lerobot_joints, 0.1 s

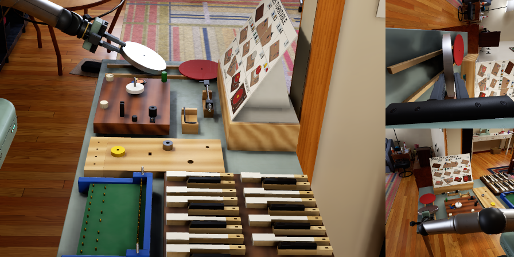R joints -94 71 -35 65 -43 49 23, 397 639 853, 90 -1 -43, 43 1 90, 18. Torso joints 484. Base. Camera 542 -1275 1673, 5 86 -51, 100 -4 5
{"j1.pos": -93.7, "j2.pos": 71.1, "j3.pos": -34.9, "j4.pos": 64.5, "j5.pos": -43.4, "j6.pos": 48.7, "j7.pos": 23.2, "grip.pos": 16, "t1.pos": 484.5, "forward.pos": 0.0, "left.pos": 0.0, "turn_left.pos": 0.0}

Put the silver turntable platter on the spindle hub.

{"j1.pos": -88.3, "j2.pos": 65.3, "j3.pos": -29.2, "j4.pos": 64.0, "j5.pos": -39.8, "j6.pos": 48.1, "j7.pos": 14.0, "grip.pos": 0, "t1.pos": 484.5, "forward.pos": 0.0, "left.pos": 0.1, "turn_left.pos": 0.0}
